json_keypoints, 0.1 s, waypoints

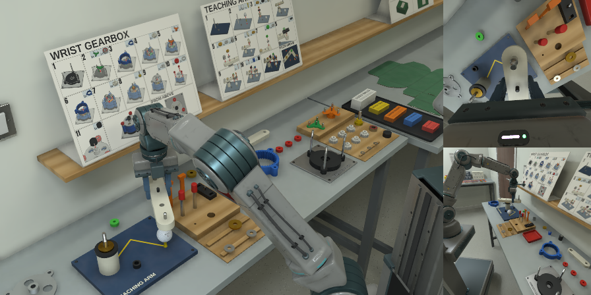R 373 -433 179, -1 0 -100, -100 -1 1, 43. Base. Camera 473 632 989, -21 -82 -54, -97 25 0
{"arm": {"points": [374.0, -433.1, 298.9, 404.6, -433.0, 178.7, 342.0, -433.3, 179.1]}, "base": [0.0, 0.0, 0.000]}

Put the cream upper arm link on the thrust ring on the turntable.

{"arm": {"points": [469.9, -412.9, 298.9, 492.8, -425.2, 178.8, 446.2, -400.7, 179.0]}, "base": [-0.1, 0.0, 0.001]}
